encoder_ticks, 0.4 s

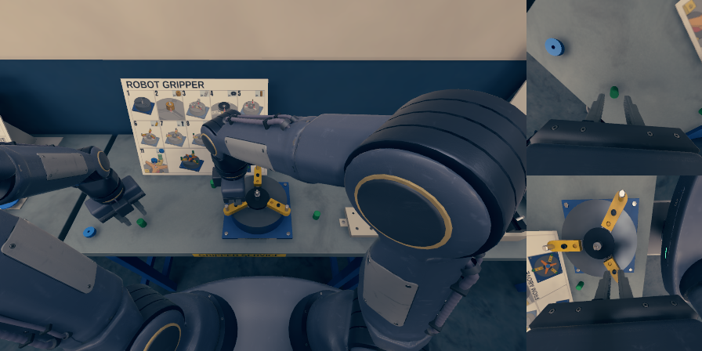R joints -66 37 -26 100 1 60 129, 344 65 131, 1 0 -100, -100 -7 -1, 13. L joints -25 12 -53 121 -12 43 26, 326 354 60, 0 0 -100, 70 -71 0, 35. Torso joints 502. Base. Head 0 54. Camera 44 2 645, 58 0 -81, 0 -100 0
1292,2468,1751,3186,2056,2726,3513,13,1763,2187,1444,3430,1910,2533,2349,35,502,0,0,2048,2046,2668

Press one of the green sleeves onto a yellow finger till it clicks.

1365,2317,1742,3295,1965,2733,3285,35,1764,2187,1445,3430,1911,2533,2348,35,502,0,0,2048,2046,2667
